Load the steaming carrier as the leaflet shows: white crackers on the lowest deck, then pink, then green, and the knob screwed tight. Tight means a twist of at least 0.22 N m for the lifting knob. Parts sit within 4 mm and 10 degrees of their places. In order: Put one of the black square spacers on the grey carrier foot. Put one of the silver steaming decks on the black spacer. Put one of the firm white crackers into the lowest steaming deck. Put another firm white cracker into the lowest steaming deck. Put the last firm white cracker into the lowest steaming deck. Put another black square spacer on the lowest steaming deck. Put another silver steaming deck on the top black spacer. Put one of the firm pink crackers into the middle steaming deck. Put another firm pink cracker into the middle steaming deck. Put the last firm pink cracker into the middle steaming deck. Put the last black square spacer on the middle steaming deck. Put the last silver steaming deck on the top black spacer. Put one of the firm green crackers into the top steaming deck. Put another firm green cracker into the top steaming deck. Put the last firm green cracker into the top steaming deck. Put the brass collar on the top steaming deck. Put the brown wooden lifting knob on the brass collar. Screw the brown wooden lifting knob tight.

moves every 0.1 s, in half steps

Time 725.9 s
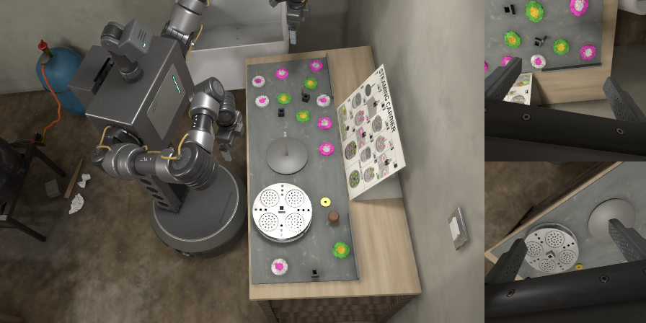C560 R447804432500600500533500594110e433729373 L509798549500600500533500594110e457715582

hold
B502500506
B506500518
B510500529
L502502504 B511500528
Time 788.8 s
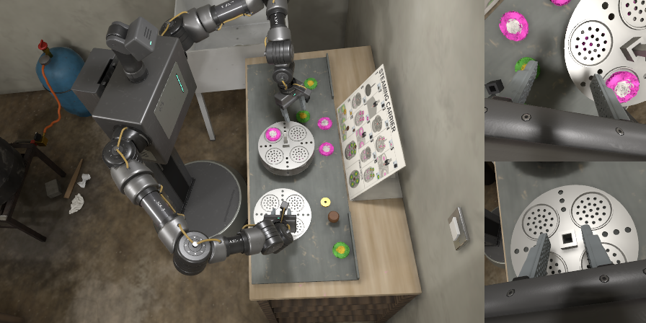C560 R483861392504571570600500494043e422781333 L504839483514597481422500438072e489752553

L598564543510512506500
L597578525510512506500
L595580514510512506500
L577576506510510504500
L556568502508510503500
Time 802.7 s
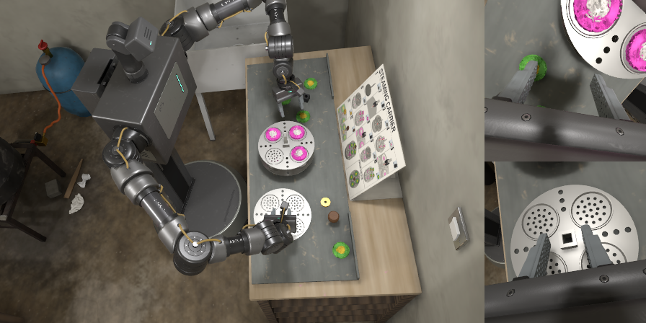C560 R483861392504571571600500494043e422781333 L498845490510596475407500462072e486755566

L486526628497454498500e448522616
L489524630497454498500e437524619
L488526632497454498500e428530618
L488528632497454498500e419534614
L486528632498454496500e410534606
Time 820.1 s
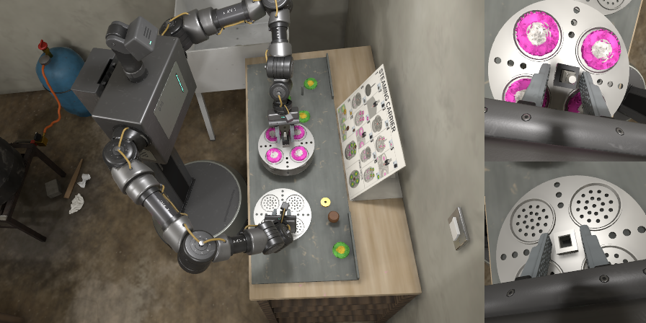C560 R483870396505571571600500493032e424787335 L490843455501589455400500498040e491753543

hold
hold
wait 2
R500478500500498500490 L500482512500496500500
R499454502 L500466526502492501500
R500420507 L502460558503484499500
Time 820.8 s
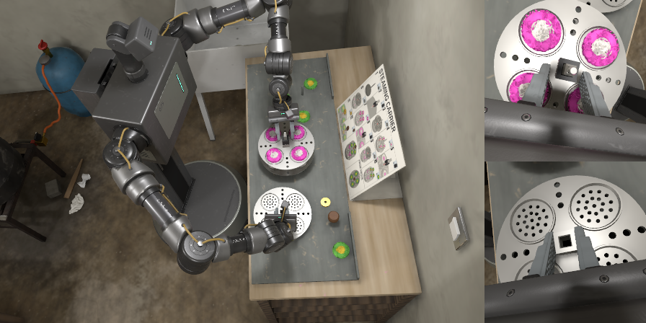C560 R483865396504571570600500494026e424784335 L490839458502589455400500495040e491751545

R501396517501498498500 L500472587504480500532
R504378528500496500500 L500500613504476500500
R507368542500496500500 L502526629504476500500e472510605
R509370557500496500500 L502548636506476501500
R510374570500496500500 L502554633506476501500
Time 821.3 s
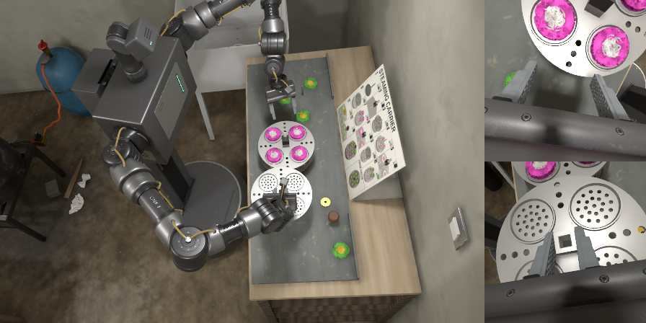C560 R484836405503571570600500496026e423770333 L491842486510591460403500475072e485751567

R513386588502496501500 L499556629505476503500
R517404605502496501500 L499558629505476503500e448560614
R521440624500496500500 L502556629504476500500
R524468635501496498500 L502558624504476500500
R522488641501496498500e571498580 L500556606506478501500
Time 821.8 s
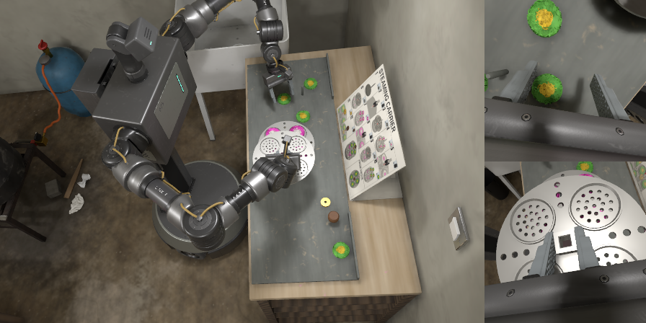C560 R488819429501571570600500499026e434762344 L491855515516592465409500458072e471764594

R519494635e566498584 L501552578503482502500e455544552
R512502616500498500500 L501542548503486502500
R507508591502498501500 L500532526502490501500
R501510562 L499516509
R498508537
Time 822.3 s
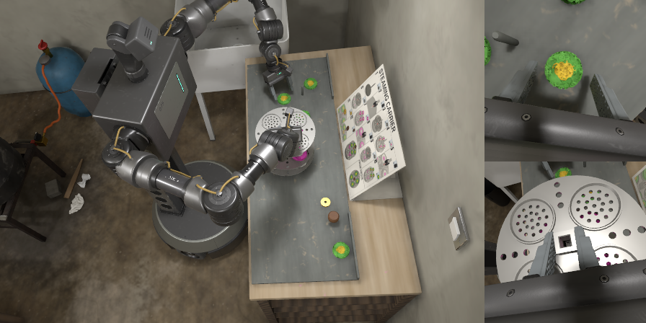C560 R490820457499571571600501501026e447763361 L491865526518593469414500448072e464771601

R498504515501500498500
hold
hold
hold
R498508499
R498520499
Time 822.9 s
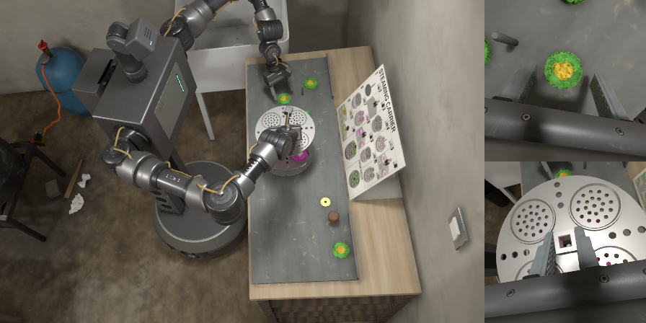C560 R490821458499571571600500501026e447764362 L490864526518593469414500448072e464771601

R498526499
R498524499
R500522500
R498524499 L500502500
R500526500 L502512497
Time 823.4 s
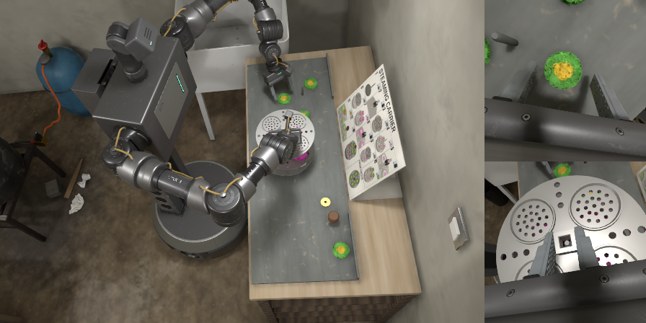C560 R490828458499571571600500501026e448768362 L490864526518593469414500448072e464771601

R501526498 L503526495
R500526500 L504532493
R498526499 L503532495
R498518499 L502522497
R499510497 L501512498
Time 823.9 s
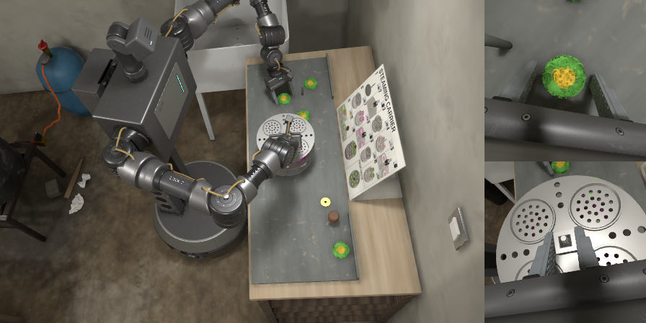C560 R490834458499571571600500501026e448772363 L491871525518593469414500448072e467774599

hold
hold
hold
R498500499500498500515 L500500500500500500480
R498500499500498500514
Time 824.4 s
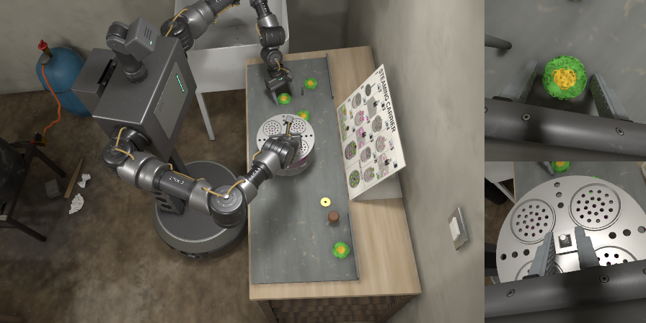C560 R490835458499571571600500502034e448772363 L491872525518593469414500448067e467775599

hold
L498498499
hold
hold
L500500500500500500494
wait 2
R502488485498508499500 L498478496
R505476465497516501500 L496456488
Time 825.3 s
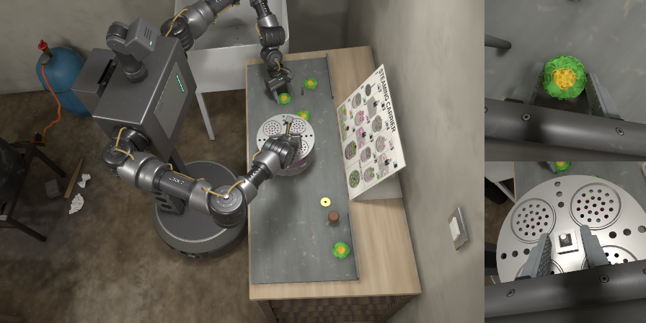C560 R490835458499571571600500502040e448772362 L491872525518593469414500448057e467774599

R513466437494526501500 L494428472
R521468414493534500532 L487410457
R534476394493540500500 L484394436
R545488379492542502500 L480390419e548418431
R553500373492542502500 L482390404
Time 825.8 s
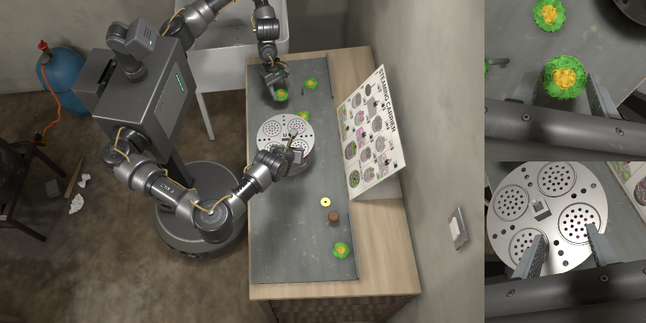C560 R497828436518575564596500473062e439767349 L488849513519593468414500448057e472762592

R555516374493540503500 L481400398
R554530376492540505500 L478412392
R552540379492540505500 L476424388
R550546383492542505500 L474442380e531426359
R549554384492542505500 L473458374500500500500
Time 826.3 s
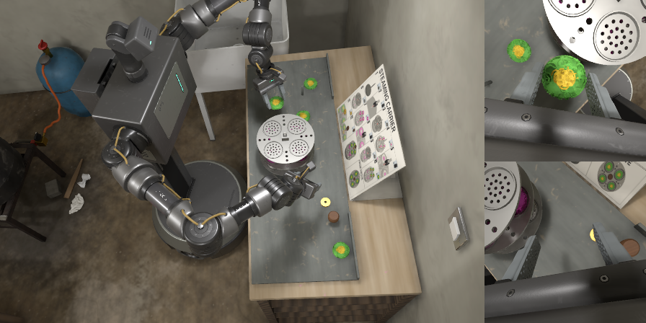C560 R510835406535579550581501442072e432769341 L484828487519593469414500448057e483741564

R551556385492542505500 L475480385
R552560386492542505500 L481494406
R551560385494540506500 L486510439
R548560386494540506500 L491516469
R545560387494542506500 L496512488
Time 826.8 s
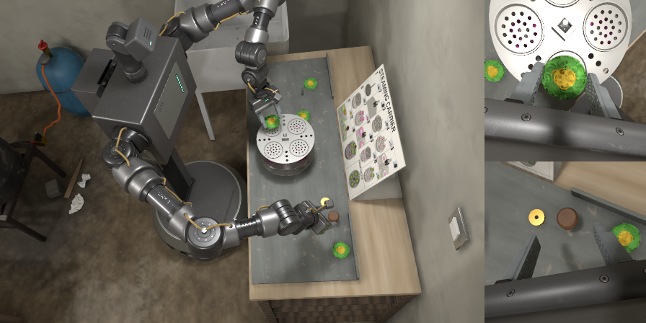C560 R522849378545583532557501418072e432776341 L479827467519593470414500448057e487737540

R545560391494542506500
R538554406496538507500
R530548429497532505500
R518536460498524503500
R510528480496516502500
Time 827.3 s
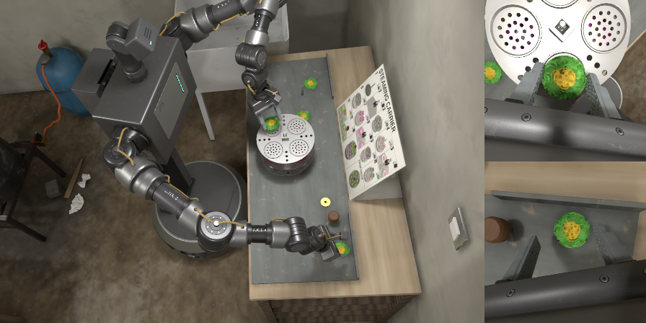C560 R531862357548586516531501405072e438783348 L479828466519593469414500448057e487738539

R507514493
hold
hold
R499500502
hold
R502508501 L500506500
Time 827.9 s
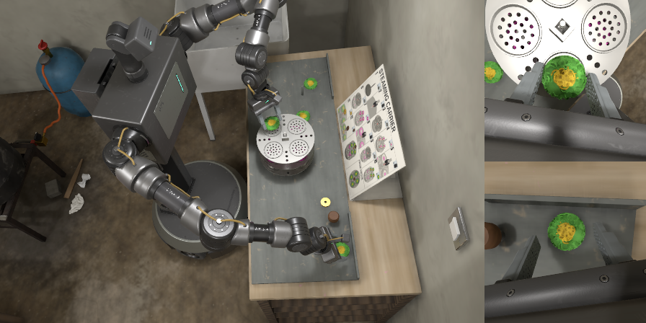C560 R531864356548587513528500404072e439784350 L479828466518593469414500448057e487738539

R508520503 L498518499
R513532506 L498528499
R514534504 L500530500
R510528504 L500526500e504514490
R504516500 L498518499
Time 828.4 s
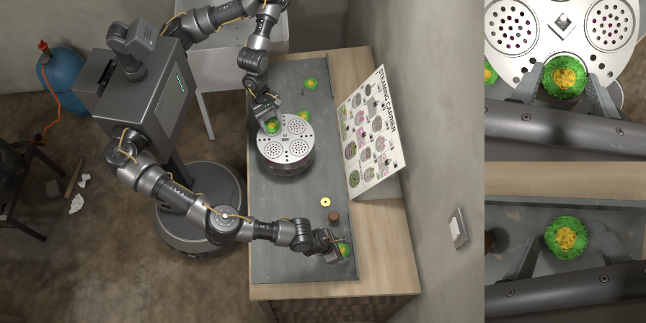C560 R534870357548587514528500404072e442788355 L479833466518593469414500448057e489742538

R502506501
L497504501
R500500500
hold
R500498500500500500481 L500500500500500500514
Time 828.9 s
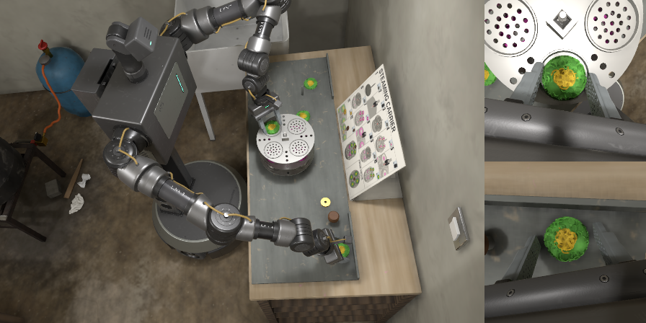C560 R534871357548587514528500404072e442789356 L479835466519593469414500448057e489743537

R500500500 L500498500500500500511
hold
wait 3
R500500500500500500495
hold
hold
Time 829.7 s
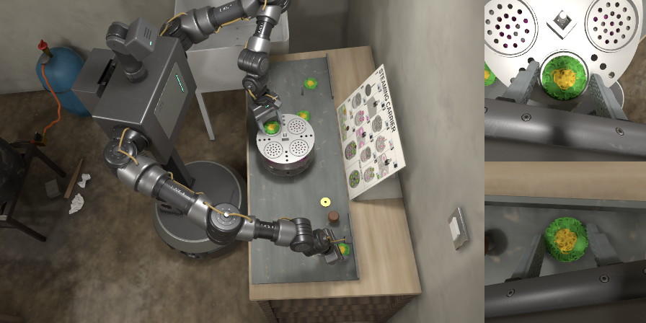C560 R534871357548587514528500404056e442789356 L479835466518593469414500448068e489743537

R497480505 L505484510500502500500
R493460515 L510472525500504500500
R488436535 L523472554500506500500
R481430561 L532484581500508500504
R473424585e484448469 L542504606500508500500
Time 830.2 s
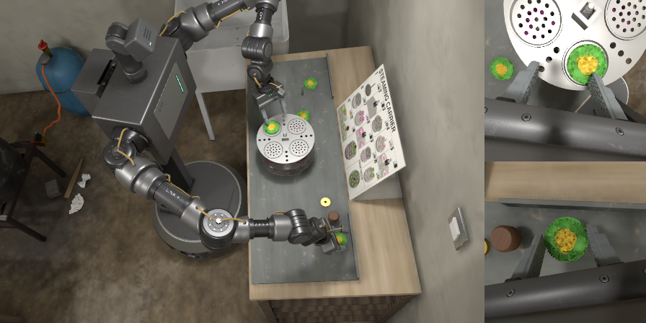C560 R531860365548587513528499404056e439783350 L484830477517593468412500452068e487742551

R466426604502500501500 L550518621500510500500
R458430613 L553530630500510500500e456546649
R454434615 L555532631500510500500e444546642
R455434618 L553538627500508500500
R456440619 L551544622501508498500
